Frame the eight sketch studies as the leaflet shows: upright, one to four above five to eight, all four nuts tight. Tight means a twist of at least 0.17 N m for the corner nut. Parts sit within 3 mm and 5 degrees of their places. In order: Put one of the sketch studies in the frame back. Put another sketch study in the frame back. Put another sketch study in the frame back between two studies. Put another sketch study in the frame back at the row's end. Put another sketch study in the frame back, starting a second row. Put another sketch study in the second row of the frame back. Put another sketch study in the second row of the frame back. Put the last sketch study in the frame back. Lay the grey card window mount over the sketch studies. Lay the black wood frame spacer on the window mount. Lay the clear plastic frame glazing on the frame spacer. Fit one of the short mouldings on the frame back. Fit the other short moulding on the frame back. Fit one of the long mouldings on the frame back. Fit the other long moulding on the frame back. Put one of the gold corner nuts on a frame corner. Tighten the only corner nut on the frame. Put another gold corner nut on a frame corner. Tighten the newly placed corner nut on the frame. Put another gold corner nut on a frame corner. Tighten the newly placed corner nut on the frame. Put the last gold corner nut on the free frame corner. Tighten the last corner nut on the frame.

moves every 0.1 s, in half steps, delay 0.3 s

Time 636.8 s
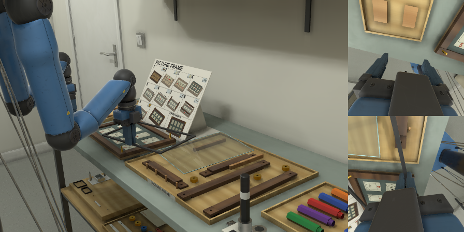C518 R453636596500600499432500427008e416599528 L375634689500600500564500423094e353600616

R463498565502510500500
R465500563500510500500
R463500563500510500500
R461500563502510500500
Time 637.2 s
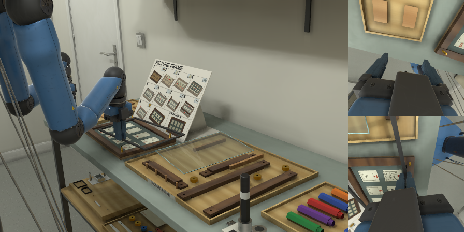C518 R443636609500600500425500434008e416598535 L375634689500600500564500423094e353600616

R461502563502510502500
R460506561500510502500
R464514559502508500500
R470522550502508500500
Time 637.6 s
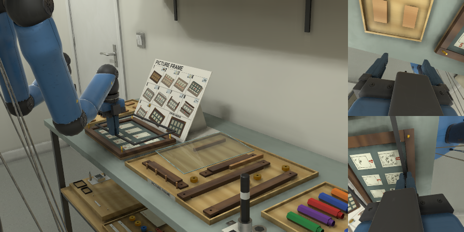C518 R434637624500600500420500441008e417595546 L375634689500600500564500423094e353600616

R482528529
R495528508
R500516500
R502504498
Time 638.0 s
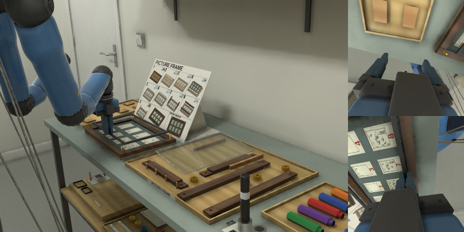C518 R427641636500600500416500446008e416591557 L375634689500600500564500423094e353600616

hold
hold
hold
R496500500
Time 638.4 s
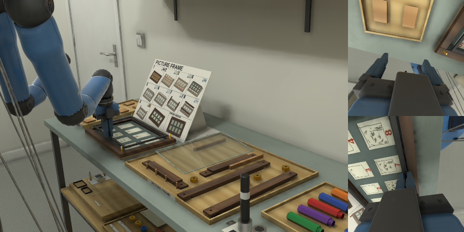C518 R427644636500600500416500446008e415591557 L375634689500600500564500423094e353600616

R494500502
R492502503498500502500
R492504503498500504500
R494504502498500504500
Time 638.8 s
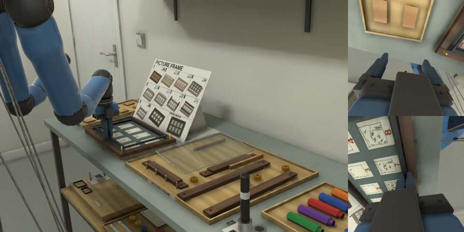C518 R427644636500600500416500446008e415591557 L375634689500600500564500423094e353600616

R496504502
R498504500
R500504500
R500502500500502502500
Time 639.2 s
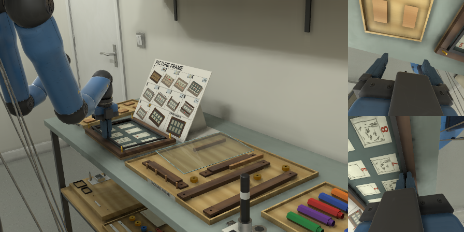C518 R425645637497600499416497446008e415590559 L375634689500600500564500423094e353600616

hold
R500500500500500500500
hold
hold
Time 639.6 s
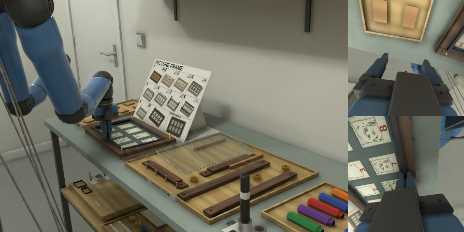C518 R425646637496600499416496447008e416590559 L375634689500600500564500423094e353600616

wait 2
R502500498
R506498498
R506498500
R504498500
hold
R502500500
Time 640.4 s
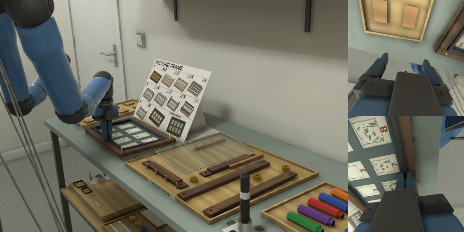C518 R426646637496600499416496446008e416590559 L375634689500600500564500423094e353600616

R502500500
hold
hold
hold
hold
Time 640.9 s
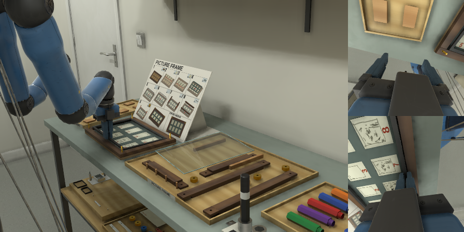C518 R426646637496600499416496446008e416590559 L375634689500600500564500423094e353600616

R500502498498500498500
R500504498
hold
R500502498
R500504498
hold
R500502500500500500500
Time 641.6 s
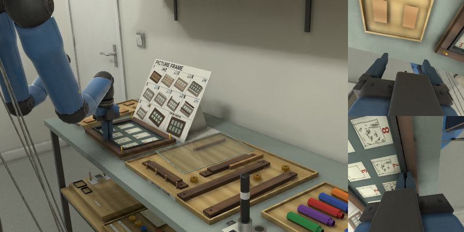C518 R426646637497600498416496446008e416590559 L375634689500600500564500423094e353600616

R500500500
hold
hold
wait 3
R500500500500500500514
